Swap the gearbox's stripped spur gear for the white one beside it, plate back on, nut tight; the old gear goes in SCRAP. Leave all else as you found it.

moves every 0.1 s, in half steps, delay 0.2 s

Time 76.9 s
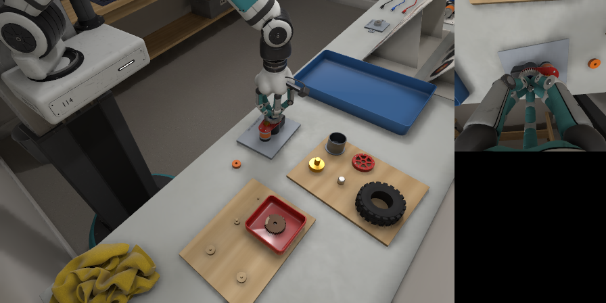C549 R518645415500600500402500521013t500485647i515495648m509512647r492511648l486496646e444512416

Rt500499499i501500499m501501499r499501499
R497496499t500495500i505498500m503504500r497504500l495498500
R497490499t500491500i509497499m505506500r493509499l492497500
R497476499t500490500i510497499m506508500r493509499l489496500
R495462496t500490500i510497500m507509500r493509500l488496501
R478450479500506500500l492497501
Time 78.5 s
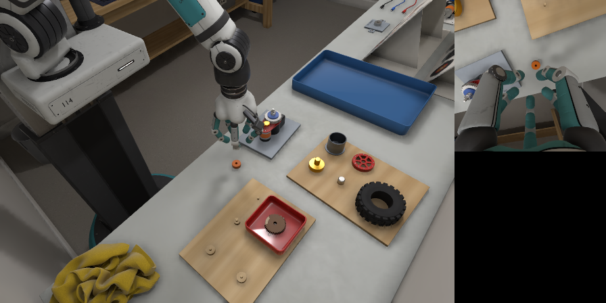C549 R490642385500600500409500541044t500470647i529491647m518524646r483524647l471491647e429499403

R493538497499504498500
R494516499
R497504499500502500500
hold
hold
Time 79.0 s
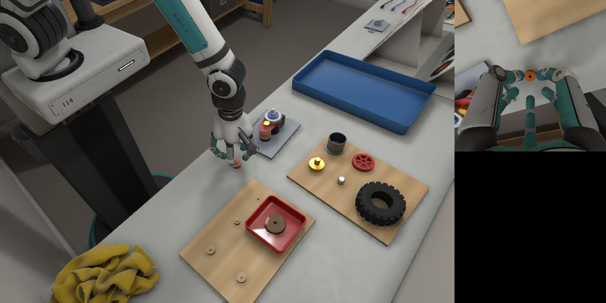C549 R488654383500600500411500546044t500470647i529491647m518524646r483524647l471491647e435505399

R498510501
R498524501
R497538499
R497540499
R497532499
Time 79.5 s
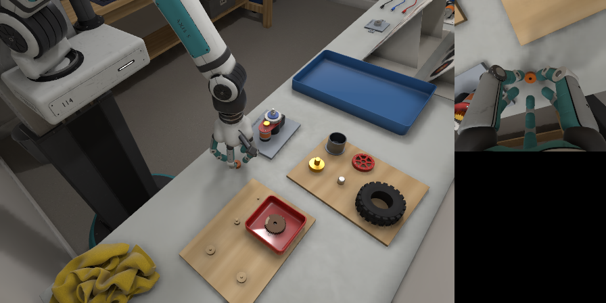C549 R489659384500600500411500547044t500470647i529491647m518524646r483524647l471491647e438509398

R497522499
R497510499
hold
hold
hold
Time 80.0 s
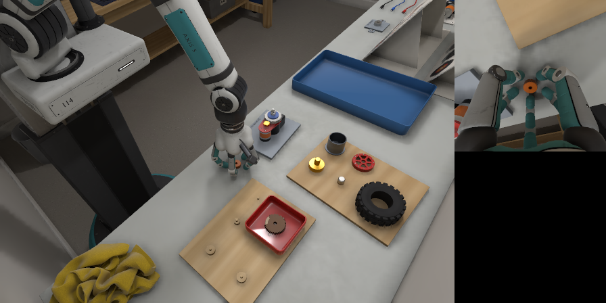C549 R489664384500600500411500547044t500470647i529491647m518524646r483524647l471491647e442512397

R497500499t500502500i497501499m499499500r501498499l502501500
Rt500505500i494502499m497497500r503495499l505502500
R497500499r503495500
Rt500505500i496501500m497496500r503496500l505501500
Rt500505500i496501500m498496500r503496500l505501500
Rt500505500i496501500m498496500r503496500l505501500
Rt500505500i496501500m497496500r503496500l505502500
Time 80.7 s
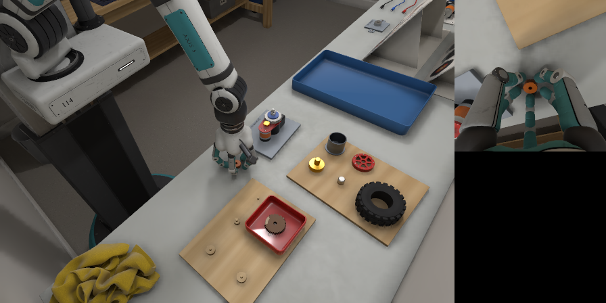C549 R489665384500600500411500547033t500476647i523493646m515521646r486519647l477492647e442512397

Rt500505500i496501500m497496500r503496500l505502500
Rt500505500i496501500m497496500r503496500l505502500
Rt500499500i499500500m497496500r500500499l505502500
R497494499t500504498i496501498m497497498r504495497l505501497
R497484499t500507496i491503495m495493495r506491494l509503494
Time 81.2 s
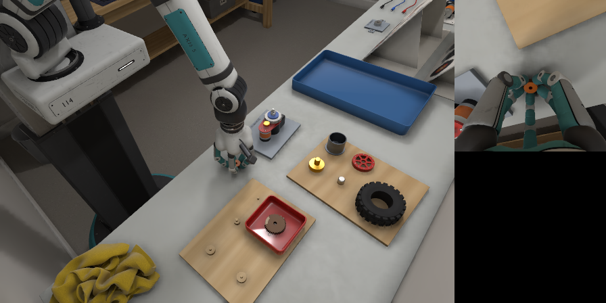C549 R489664384500600500411500547023t500482648i519494647m512516647r488516648l482494648e441512397

R498464501500496500500t500509495i489504494m493491493r507490494l511504493
R499444503500494500500
R505420507500492500500l510503495
R512404514500488500500i490503495
R524402527500486500500
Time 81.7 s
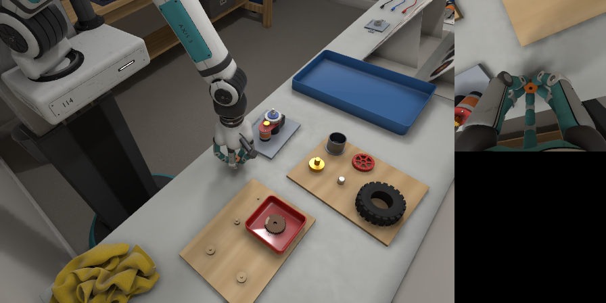C549 R489656384500600500410500544021t500482646i518494646m512516646r489515646l483495646e435505399

R536414541500486500500
R553434556500486500500
R564458568500486500500
R569478576500486500500
R569492576500486500500
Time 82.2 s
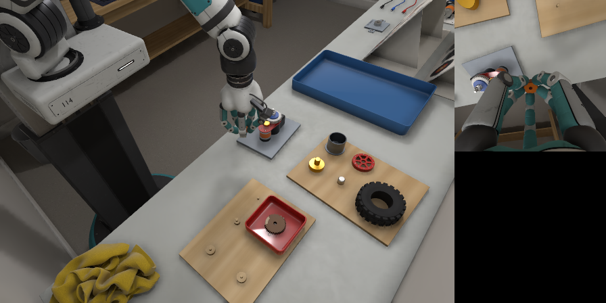C549 R499634395500600500405500532021t500482646i518494646m512515646r489515646l483494646e429499408

R561498567502488499500
R551500557502490499500
R536500541
R521502527502496499500
R508502512
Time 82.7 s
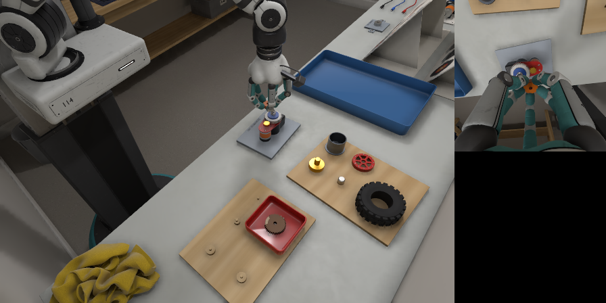C549 R516633413500600500402500522021t500482646i518494646m512515646r489515646l483494646e438505415

hold
hold
hold
R497510499
R497524499
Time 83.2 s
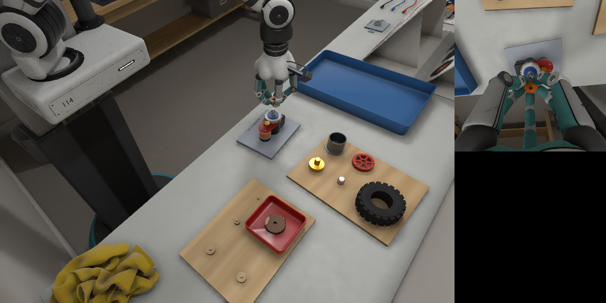C549 R518634415500600500402500520021t500482646i518494646m512515646r489515646l483494646e439506416

R497530499
R499526498
R497520499
R496514501
R497506499
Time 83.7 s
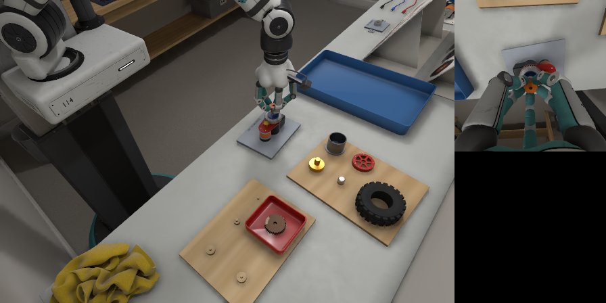C549 R518641415500600500402500521021t500482646i518494646m512515646r489515646l483494646e442509416

hold
Rt500507497r508492495
hold
R497500499500504500500t500508496i489503494m493491494r509491494l512504493
R497500499500522500500t500509495i487504493m492490493r509489493
R497502499500546500500l513504493
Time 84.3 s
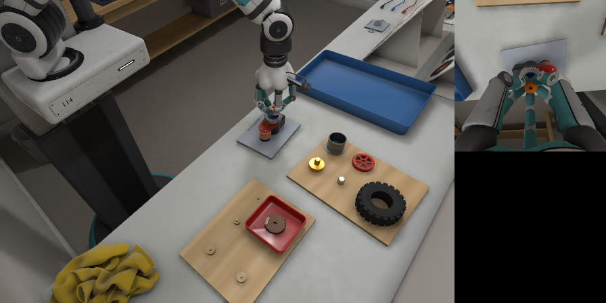C549 R518641415500600500402500522021t500482646i518494646m512515646r489515646l483495646e442510416

R497500499500574500500m491490493
R497500499500596500500
R497500499500606500500
R497500499500606500500
R497500499498606501500
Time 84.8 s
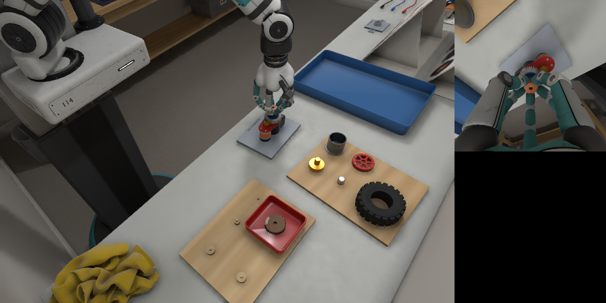C549 R518641415500600501439500579021t500483646i518494646m512515646r490515646l483495646e442510416

R497500499498606501500
R497500499500606500500
R497500499500606500500
R498500501500606500500
R498500501500606500500i487506493r508489493l513503493
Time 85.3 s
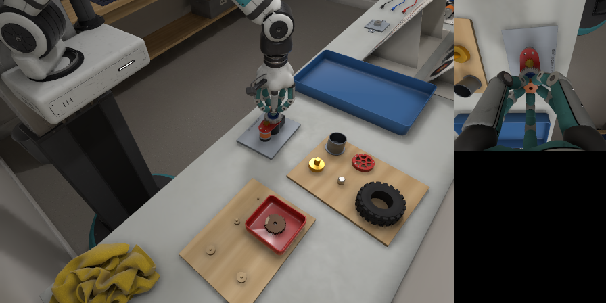C549 R518641415500600500530500595021t500483646i518494646m512515646r490515646l484495646e442510416

R498500501500606500500
R498500501500606500500
R498500501499608498500
R498500501499608498500
R498500501502606499500
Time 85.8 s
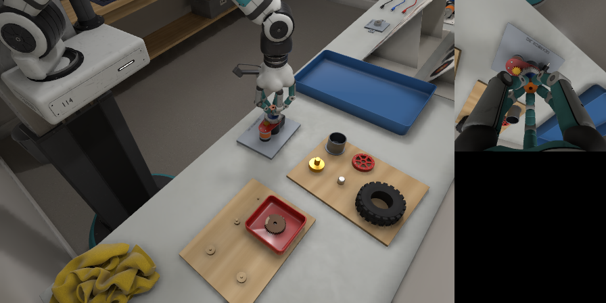C549 R518641415500600500596500529021t500482646i518494646m512515646r490515646l484494646e442510416

R498500501502606499500
R498500501500606500500
R500500500500606500500
R500500500500606500500
R500500500499606498500
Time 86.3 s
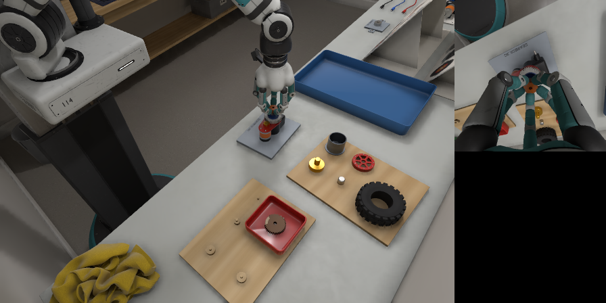C549 R517642415500600500579500438021t500482646i518494646m512515646r489514646l483494646e442510416

R500500500499606498500
R499500498502606499500
R499500498502606499500
R499500498499608498500
R499500498499608498500
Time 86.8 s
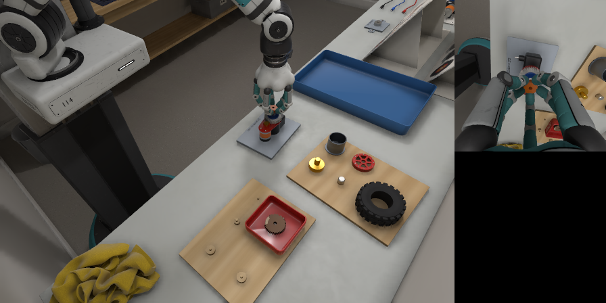C549 R517642415500600500503500400021t500482646i517494646m511515646r489515646l483494646e442510416

R499500498500606500500
R499500498500606500500
R499500498500606500500
R499500498499606498500
R497500499499580498500
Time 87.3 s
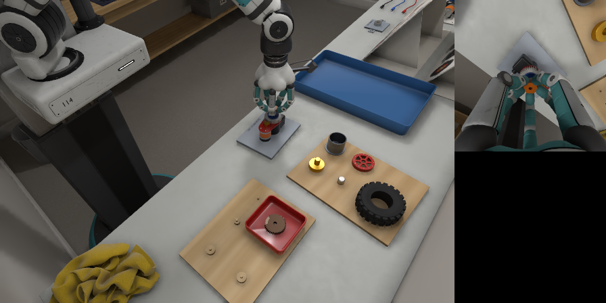C549 R518642415500600500419500441021t500482646i517494646m511515646r489515646l483494646e442510416

R497500499500538500500
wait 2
Rt500506497i491504495m494493496r506492496l509502495
R496498498t500502499i497501499m498498499r502498499l503501499
Rt500499500i501500500m500501500r500501500l499500500
hold
Rt500499500m500501500r500500499
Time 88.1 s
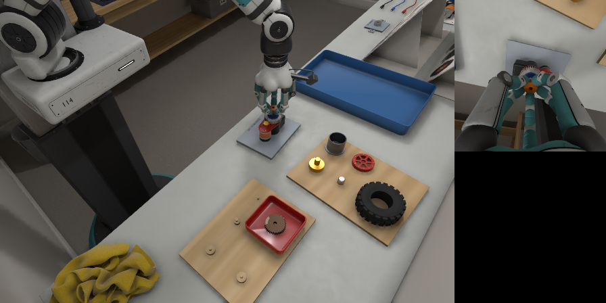C549 R518642415500600500402500482024t500481646i519494646m512517646r488516647l482494647e442510416

R497498499i501500500m501501500r500501500l500500499
Rt500497500i503499500m502503500r498503500l497499500
R497498499500496500500t500494500i506498500m504504500r497505500l494498500
R497498499500478500500m503503500l494498500
R497498499500454500500m501502500l496499500
R497498499500426500500
R497498499502406499500
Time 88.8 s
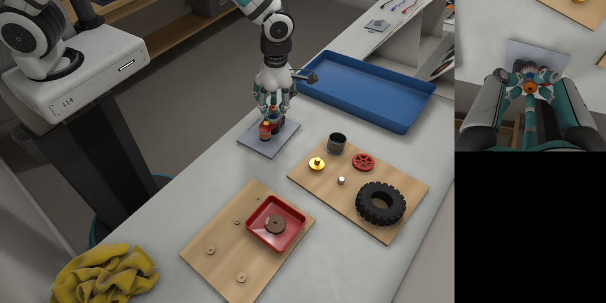C549 R518642415499600500403499476034t500475647i523492646m515520646r485520647l477492646e442510416

R497498499502398499500
R497498499499396498500
R497498499499396498500
R498498501500396500500
R497498499500396500500
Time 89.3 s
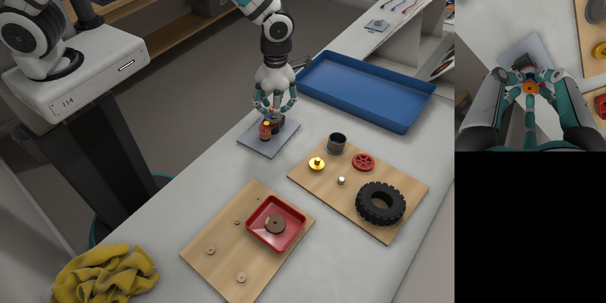C549 R518642415500600500461500408036t500474647i525492646m515521646r484521647l475492646e442510416

R497498499500396500500
R497498499500396500500
R497496499500396500500
R497498499500396500500
R497498499500396500500
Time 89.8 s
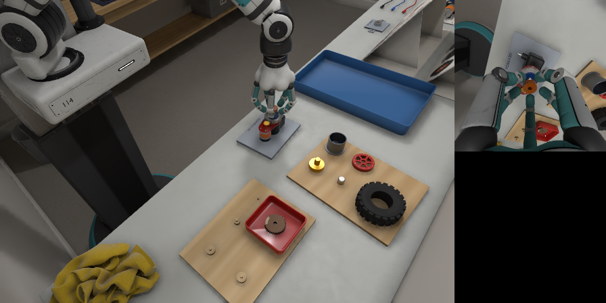C549 R518642415500600500553500415036t500474647i525492646m515521646r484521647l475492646e442510416

R497498499500396500500
R497498499500396500500
R497498499500396500500
R497498499500396500500
R497498499500396500500
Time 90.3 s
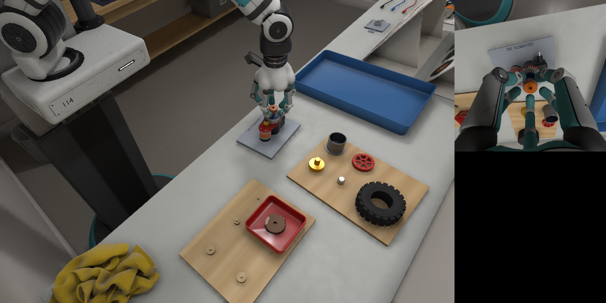C549 R518642415500600500600500495036t500474647i525492646m515521646r484521647l475492646e442510416

R497498499500396500500
R498498501500396500500
R498498501500396500500
R496498501500396500500
R496498501500396500500
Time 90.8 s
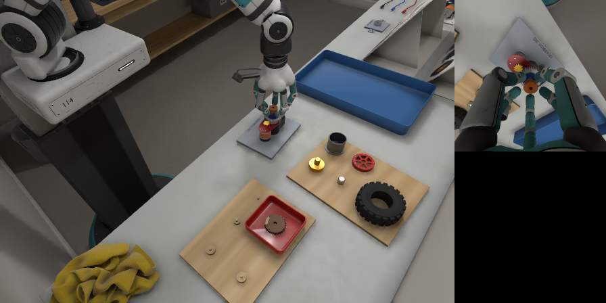C549 R518642415500600500561500579036t500474647i525492646m515521646r484521647l475492646e442510416

R497498499500396500500
R497498499499396498500
R497498499499396498500
R497498499500396500500
R497498499500396500500
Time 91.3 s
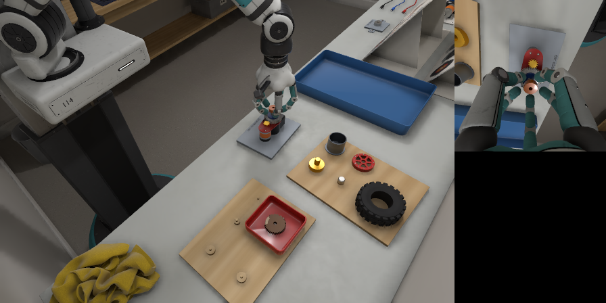C549 R518642415500600500470500595036t500474647i525492646m515521646r484521647l475492646e442510416

R497498499500426500500
R497498499500468500500
hold
hold
Rt500501500r501499500
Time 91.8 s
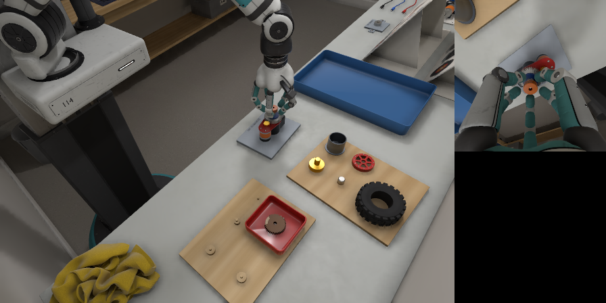C549 R518642415500600500420500560036t500474647i525492646m515521646r484521647l475492646e443510416

R496500501t500504500i496501500m499497500r503497500l504501500
Rt500505500m498497500r503496500
Rt500505500i496501500m498497500r503496500l505501500
Rt500505500i495502500m498497500r503496500l505502500
Rt500505500m498497500r503496500l505502500
Rt500500499i495502500m498497500r503495500l505502500
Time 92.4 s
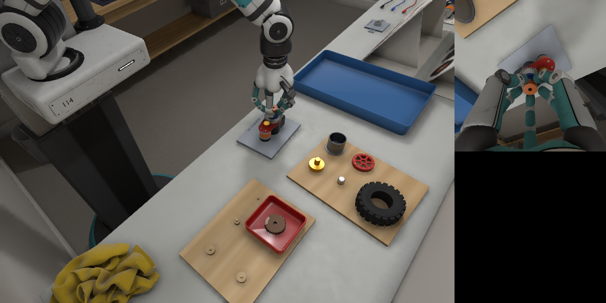C549 R518642415500600500420500560027t500480647i521493647m513518646r488517647l479493647e443510416

R497498499500504500500t500499500i497501500m497496501r500499500l501500500
R497498499500522500500t500505498i495502497m497496498r504494496l505502497
R497500499500546500500t500512495i487504492m493490493r509488491l514505492
R497500499500574500500t500514494i484506490m491488490r511485490l517505490
R497498499500594500500
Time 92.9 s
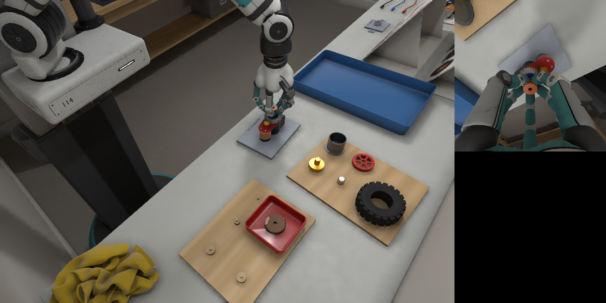C549 R518642415500600500427500569022t500481647i518494647m511515647r489515647l482494647e443510416

R497498499500602500500t500513494i484506491m490487491r510484490l517504491
R497498499500604500500t500515491i481507488m488485488r512482487l519505488
R497498499500604500500t500516490i479508486m487483487r513480485l521506486
R496498501500604500500
R496496501500606500500r513480486l521505487
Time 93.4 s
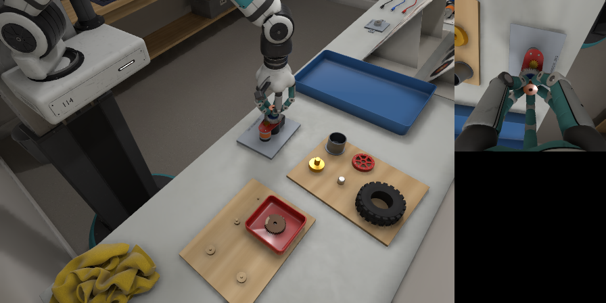C549 R518643415500600500497500600020t500483647i517494646m511515646r490515647l483495646e443510416

R498496501500606500500
R498496501500604500500
R498496501499604498500
R498496501499604498500
R498496501500604500500
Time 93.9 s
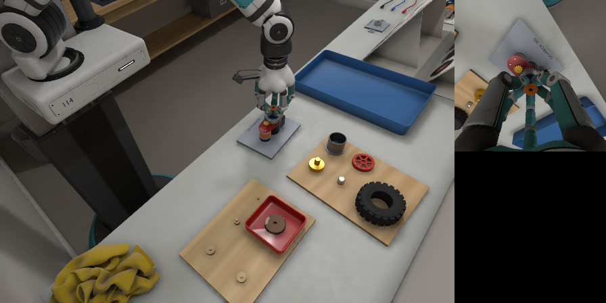C549 R517643415499600500586500552020t500483646i517494646m511515646r490515646l484495646e443510416

R497496499502604499500i480509487
R499496498502604499500
R500496500500604500500
R500498500500604500500
R499498498499604498500
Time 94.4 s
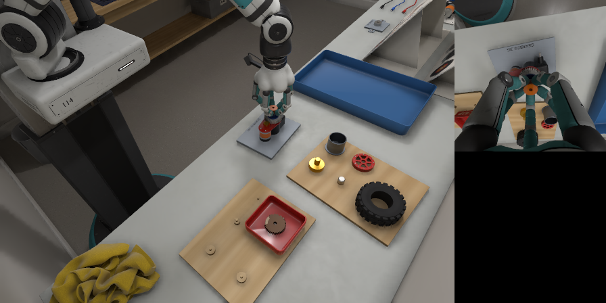C549 R517643415500600500591500459020t500483646i517494646m511515646r490515646l483495646e443510416

R499496498499604498500
R499496498500604500500
R499498498500604500500
R499498498499604498500
R499496498499604498500
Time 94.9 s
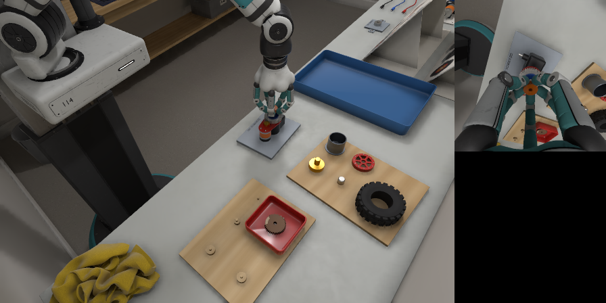C549 R517643415499600500519500402020t500483646i517494646m511515646r490515646l483495646e443511416

R499498498500606500500
R499498498500606500500t500517490i480509487m489483488r514481486l520506487
R496496498499604498500
R496498498499604498500
R496498498500602500500
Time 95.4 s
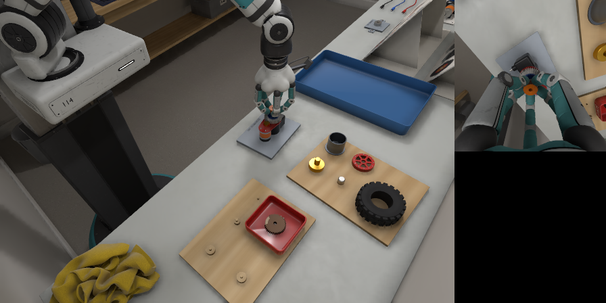C549 R518643415499600500430500429020t500483646i517495646m511515646r490515647l483495646e443510416

R496498498500574500500
R496498498500532500500
hold
R496498498500500500500
Rt500515491i482509489m489485490r512483488l518506489
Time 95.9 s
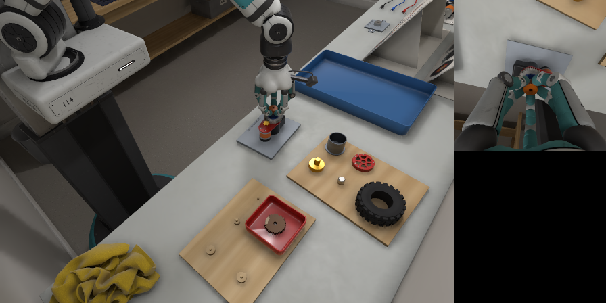C549 R518643415500600500402500482020t500483646i517495646m511515646r490515647l483495646e443510416

R496496498t500507497i492504496m495493496r506492496l509503496
Rt500499500i499500500m500499500r500499500l500499500
R496496498i501500500m501500500r500500499
Rm500500499r500500499l500500499
Rt500500499i501500499m500501499r500501499l500500499
Rt500499499i502500499m501502499l499500499
Rt500494499i505499499m504505500r497505499l495499499
Rt500493500i505498501r496505500l495498500
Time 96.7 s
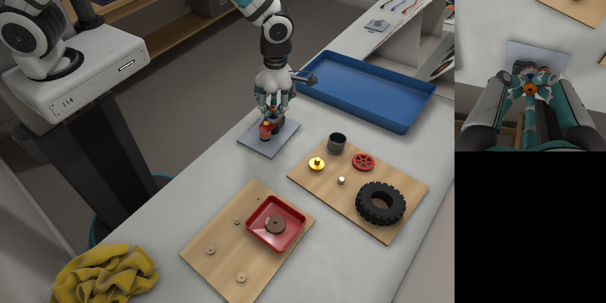C549 R518643415500600500402500482025t500480646i519494646m512517646r488517647l480494646e443510416

R498496501500484500500t500495500m502503501r497503500
R498496501500460500500t500499501m500500501
R496498501500432500500
R496498501500410500500
R497498499500400500500
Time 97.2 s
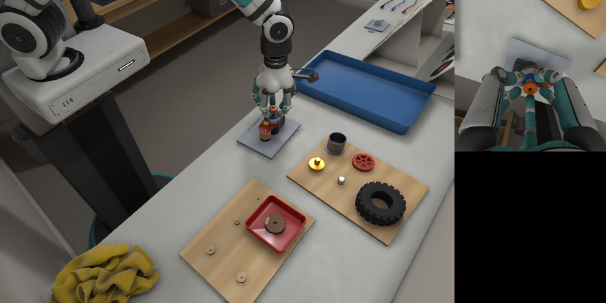C549 R518642415500600500410500456036t500474647i524492647m515521647r485521646l476492646e443510416

R497498499500398500500
R497498499502396499500
R497498499502396499500
R497498499500396500500
R497498499500396500500
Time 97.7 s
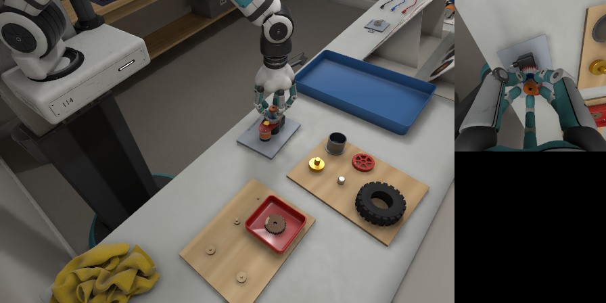C549 R518642415500600500483500401035t500475647i524492647m515520647r485521646l476492646e443510416

R497498499500396500500
R497498499500396500500
R497496499500396500500
R497496499502396499500
R497498499502396499500
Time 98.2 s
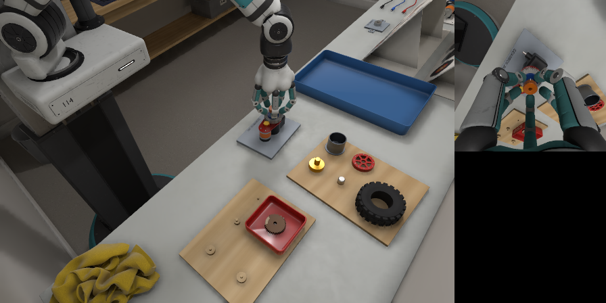C549 R518643415500600500564500423035t500475647i524492647m515520647r485521646l476492646e443510416

R497498499500396500500
R497498499500396500500
R498498501500396500500
R497498499500396500500
R497498499500396500500
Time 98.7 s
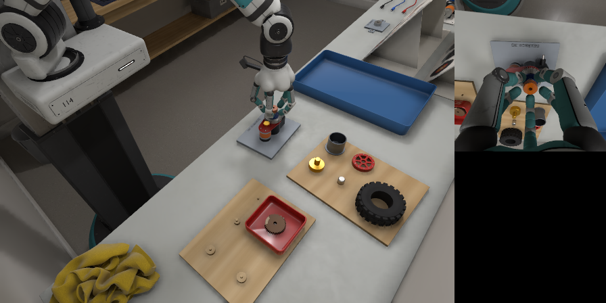C549 R518642415500600500598500518035t500475647i524492647m515520647r485521646l476492646e443510416

R497498499500396500500
R497496499499396498500
R497496499500396500500
R496498501500396500500
R497498499500396500500
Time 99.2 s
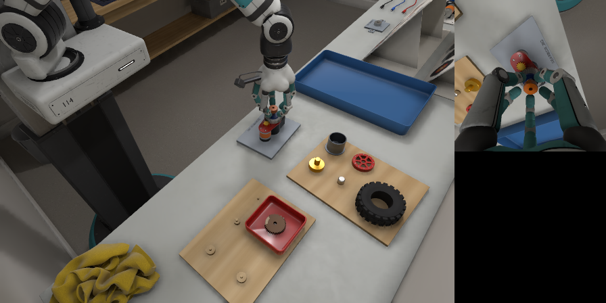C549 R518642415500600500541500591035t500475647i524492647m515520647r485521646l476492646e443510416

R497498499500396500500
R498498501500396500500
R497498499502396499500
R497498499502396499500
R497498499500416500500
